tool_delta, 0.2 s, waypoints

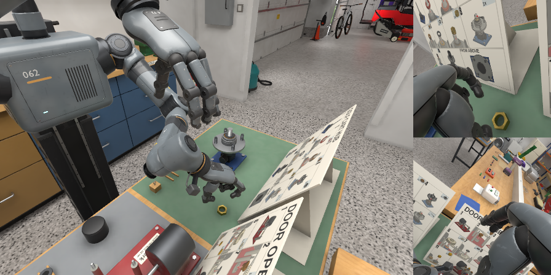R -40 149 320, 0 100 0, 78 0 -63, 96, tips 17 -13 122, 29 106 123, 6 107 125, -18 107 121. L 45 494 399, 2 100 1, -94 2 -33, 26, tips 17 -17 108, 27 -76 109, 6 -44 75, -13 -40 66. Camera 554, 0 57 82, 100 0 0

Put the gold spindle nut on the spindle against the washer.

R500501500 L500501524500500499501t500501500i500499500m500500500r500500499
